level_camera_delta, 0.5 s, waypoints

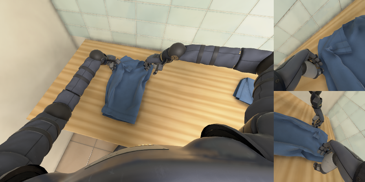R 85 531 445, 0 100 0, -78 0 63, 36, tips 15 21 124, 21 72 125, 4 73 125, -13 73 122, -27 75 109. L -162 596 524, 0 100 0, -22 0 -98, 8, tips 15 -36 124, 21 -58 126, 4 -58 125, -12 -59 121, -28 -61 109. Base. Head -11 60. Camera 1414, 0 87 50, 100 0 0

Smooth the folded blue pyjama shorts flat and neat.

R496502500500500500501t500500500i500500501m499500500r500500500l500500500 L500504499500500500501t500500499i501499500m500500500r500500500l500500500 B500500500 E500500
